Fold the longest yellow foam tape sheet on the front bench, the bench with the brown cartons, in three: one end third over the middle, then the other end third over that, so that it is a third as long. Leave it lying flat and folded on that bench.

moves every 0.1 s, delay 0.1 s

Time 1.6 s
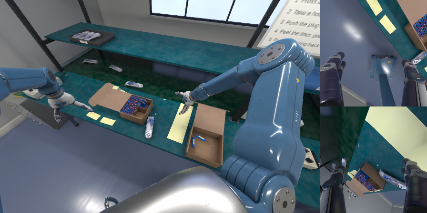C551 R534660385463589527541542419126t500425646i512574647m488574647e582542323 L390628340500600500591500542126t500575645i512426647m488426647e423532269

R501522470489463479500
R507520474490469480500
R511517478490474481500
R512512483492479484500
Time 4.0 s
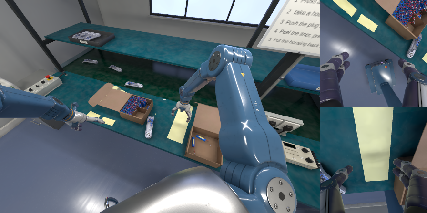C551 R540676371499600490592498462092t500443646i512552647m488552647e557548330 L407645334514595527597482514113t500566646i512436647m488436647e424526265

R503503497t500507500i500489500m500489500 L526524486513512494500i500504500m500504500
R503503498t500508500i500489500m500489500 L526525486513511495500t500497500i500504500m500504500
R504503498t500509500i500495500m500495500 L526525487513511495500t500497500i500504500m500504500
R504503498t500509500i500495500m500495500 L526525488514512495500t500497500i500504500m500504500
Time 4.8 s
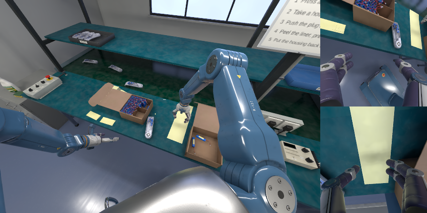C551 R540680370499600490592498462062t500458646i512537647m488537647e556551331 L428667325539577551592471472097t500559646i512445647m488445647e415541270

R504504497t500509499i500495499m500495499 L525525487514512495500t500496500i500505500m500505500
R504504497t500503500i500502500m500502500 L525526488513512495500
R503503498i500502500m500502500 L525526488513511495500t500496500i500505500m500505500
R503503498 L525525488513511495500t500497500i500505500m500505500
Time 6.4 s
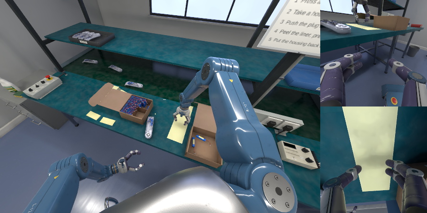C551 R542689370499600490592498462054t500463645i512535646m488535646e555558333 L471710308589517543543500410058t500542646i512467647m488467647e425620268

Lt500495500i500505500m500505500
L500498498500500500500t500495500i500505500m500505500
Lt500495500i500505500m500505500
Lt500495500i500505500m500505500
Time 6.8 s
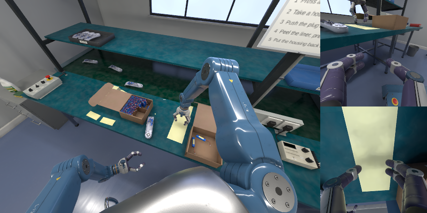C551 R542689370499600490592498462054t500463645i512535646m488535646e554558333 L471711308589517543543500410047t500536646i512472647m488472647e425620267

Lt500495500i500505500m500505500
Lt500494500i500505500m500505500
L501497498t500494500i500505500m500505500
Lt500494500i500505500m500505500
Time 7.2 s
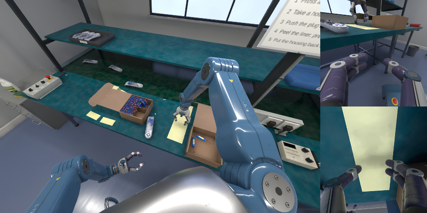C551 R542689370499600490592498462054t500463645i512535646m488535646e554558333 L471711308589517543543500410036t500531646i512477647m488477647e425620268

L501497498t500494500i500505500m500505500
Lt500494500i500505500m500505500
Lt500494500i500505500m500505500
Lt500494500i500505500m500505500
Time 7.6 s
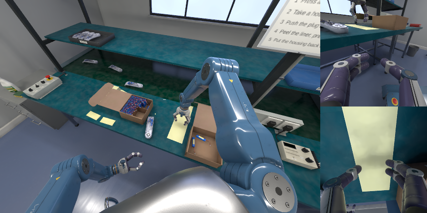C551 R542689370499600490592498462054t500463645i512535646m488535646e554558333 L471710308589517543543500410022t500523646i512483647m488483647e425620268

Lt500494500i500505500m500505500
Lt500494500i500506500m500506500
Lt500494500i500506500m500506500
Lt500494500i500506500m500506500
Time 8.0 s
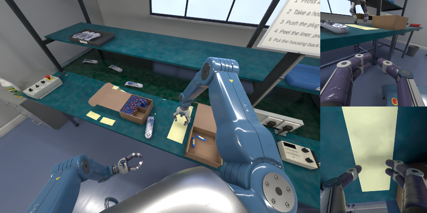C551 R542689370499600490592498462054t500463645i512535646m488535646e554558333 L471710308589517543543500410011t500517646i512488647m488488647e425620268

Lt500494500i500506500m500506500
Lt500494500i500505500m500505500
R503502496 Lt500494500
R503509494 Lt500498499i500502499m500502499
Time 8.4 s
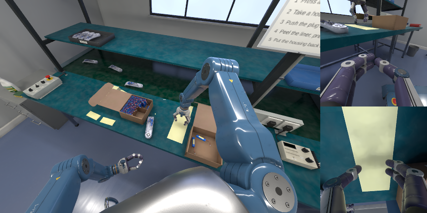C551 R542689370499600490592498462054t500463645i512535646m488535646e554559333 L471710308589517543543500410000t500509646i512495647m488495647e425620268

R503514494 Lt500491496i500507497m500507497
R502514496501499499500 Lt500484491i500513493m500513493
R502512497 Lt500474484i500520489m500520489
R502509498 Lt500481489i500515492m500515492
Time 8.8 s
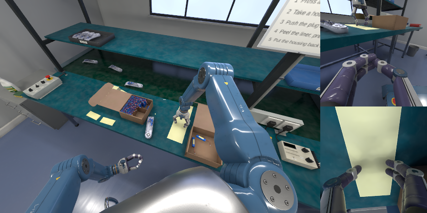C551 R542696368499600491593497462054t500463645i512535646m488535646e552564334 L471710308589517543543500410000t500503643i512499645m488499645e425620268

R502507498 Lt500488494i500510496m500510496
R503506498 Lt500496498i500504499m500504499
R503507498 Lt500502501i500499501m500499501
Lt500503500i500498500m500498500
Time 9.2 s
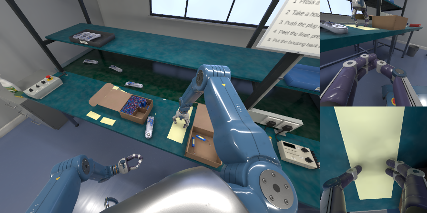C550 R541697370499600492593498462054t500465645i512536646m488535646e552565335 L471710309589517543543500410000t500504644i512498646m488498646e425620269

Rt500498501
Ri500498501
Rt500497502
R504505498i500497501 Lt500499500i500501500m500501500
R504501498t500496502
R503500496i500497501
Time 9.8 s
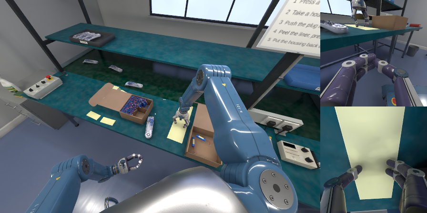C550 R541696369499600492593498462054t500465645i512537646m488535646e552565335 L471710308589517543543500410000t500506644i512497646m488497646e425620269

R500500495t500496501i500497501
R495500491t500496501
R490501485499500499500
R486501481
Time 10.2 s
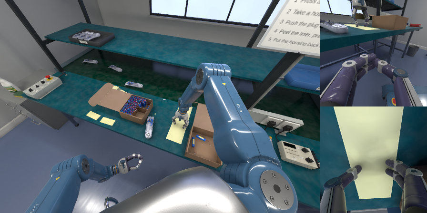C551 R539696367499600491593498462054t500463646i512535647m488535646e551564334 L471710308589517543543500410000t500506644i512497646m488497646e425620268

R482501478t500497500
R480501476499499500500
R480501475i500500499
R479501476
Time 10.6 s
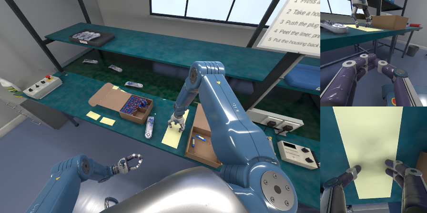C551 R531696358499600491593498463055t500462646i512534647m488535646e544561333 L471710308589517543543500410000t500506644i512497646m488497646e425620268

R478501475t500499500i500502500
R479501475i500502500
R479501475499499500500
R478501476t500499500
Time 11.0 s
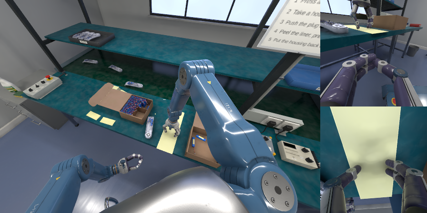C551 R520696348499600491593498463055t500463646i512535647m488535646e532559330 L471710308589517543543500410000t500506644i512497646m488497646e425620268

R478501475
R478501475498499500500
R477501474t500499500
R477501475 Lt500498500i500501500m500501500
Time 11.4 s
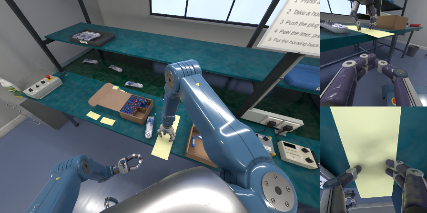C551 R511696338499600490593497464055t500463645i512535647m488535646e520558325 L471710308589517543543500410000t500506644i512497646m488497646e425620268

R480500477
R484500480498499500500
R489500485t500498500 Lt500499500
R494500489
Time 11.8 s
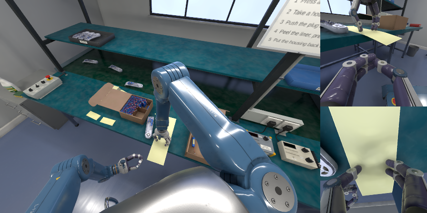C551 R504696332500599489594496465054t500464645i512535647m488535646e511557320 L471710308589517543543500410000t500505645i512497646m488497646e425620268

hold
hold
Rt500498501
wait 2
Rt500497501
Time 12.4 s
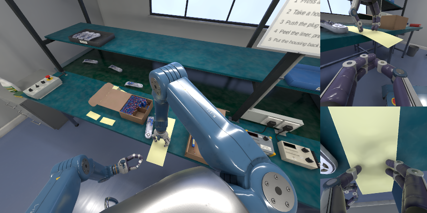C551 R504696332500599489594496465054t500464645i512535647m488535646e511557320 L471710308589517543543500410000t500505645i512497646m488497646e425620268

hold
hold
hold
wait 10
Rt500496501
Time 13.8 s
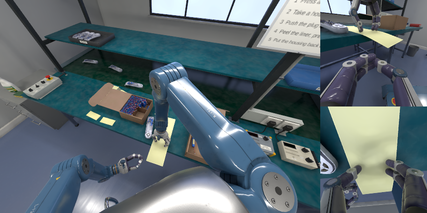C551 R504696332500599489594496465055t500463646i512535647m488535646e511557320 L471710308589517543543500410000t500505645i512497646m488497646e425620268

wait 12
Rt500496500
hold
hold
hold
hold
hold
R498501494500501501500t500497501
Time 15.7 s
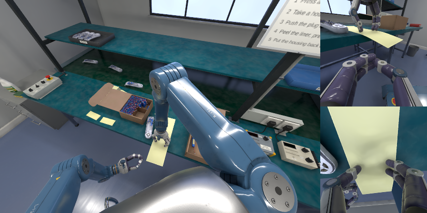C551 R504696332500599489594496465055t500463645i512535647m488535646e511557320 L471710308589517543543500410000t500505645i512497646m488497646e425620268

R497501493500502501500
R497501491499503500500
R497501490499504500500
hold
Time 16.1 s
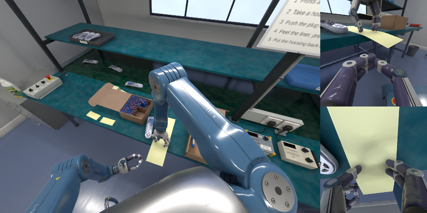C551 R503696331499599489592496461054t500464645i512535647m488535646e510557320 L471710308589517543543500410000t500505645i512497646m488497646e425620268

hold
R499498492498500501500
R499495493496500501500t500495501 L502498498
R499495498491499503500t500497500 L506497498
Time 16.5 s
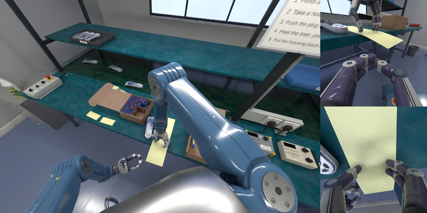C551 R503696330499599488591496460057t500461646i512535647m488535646e511557320 L471710308589517543543500410000t500505645i512497646m488497646e425620268

R501497501486498505500t500502500 L511495498
R503499502483498505500 L518496499
R503500503482499505500 L524497501
R502500503482499505500t500502499 L525497501
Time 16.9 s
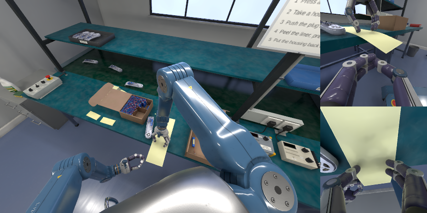C551 R503695331494594467593493463056t500462646i512535647m488535646e520562326 L476710308589517543543500410000t500505645i512497646m488497646e428618270

R501499502483499504500 L525497502
R501499502483498504500 L524497502
R502500501484498504500 L525497501
R502502500490499503500 L525497501
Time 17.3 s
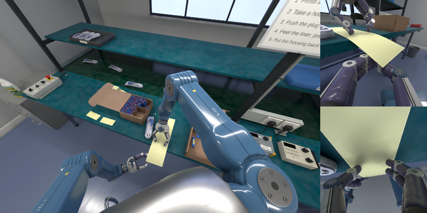C551 R504695332490582444594489467055t500463645i512535647m488535646e525574329 L487709310589517543543500410000t500505645i512497646m488497646e435618273

R501504498 L523498501i500502499m500502499
R500502497499501501500 L515498500t500489494i500510495m500510495
R500501497 Lt500480488i500518491m500518491
Rt500500501 Lt500475484i500521488m500521488
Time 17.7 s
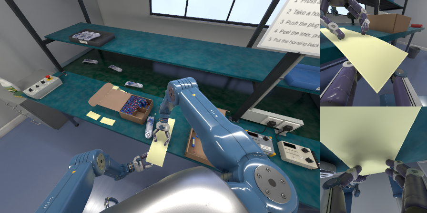C551 R504696333488578438594489468054t500464645i512535647m488535646e526577330 L495709311589517543543500410000t500504644i512498646m488498646e439618273

Rt500499501 L500498498
hold
hold
hold
Rt500498501
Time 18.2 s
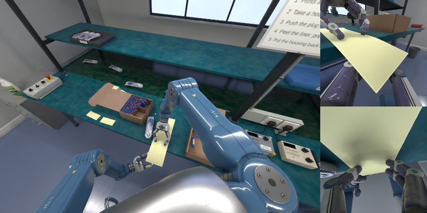C551 R504696333488578438594489468054t500464645i512535647m488535646e526577330 L494709311589517543543500410000t500502643i512501645m488501645e439618273

hold
hold
hold
hold
Rt500497500
hold
hold
hold
hold
Rt500497501
hold
hold
hold
hold
Rt500496500
hold
hold
hold
Rt500496501
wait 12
L503490499500499500500
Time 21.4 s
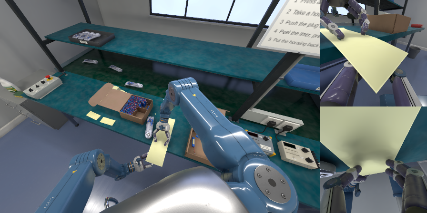C551 R504696333488578438594489468054t500464645i512535647m488535646e526577330 L494709311589517543543500410000t500502643i512501645m488501645e439618273

L505481500500498500500
L505475502
L505472504
L505471509
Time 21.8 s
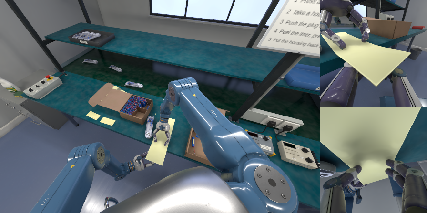C551 R504696333488578438594489468055t500463646i512535647m488535646e526577330 L496701312588518544545500411000t500502643i512501645m488501645e439611278

L505473512
L507475516
L508478519
L508483522
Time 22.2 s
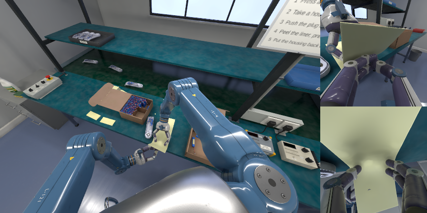C551 R504696333488578438594489468055t500463646i512535647m488535646e526577330 L498689319588518544545500411000t500502643i512501645m488501645e444598284

L508488522
L508491521
L508494520
L507498517
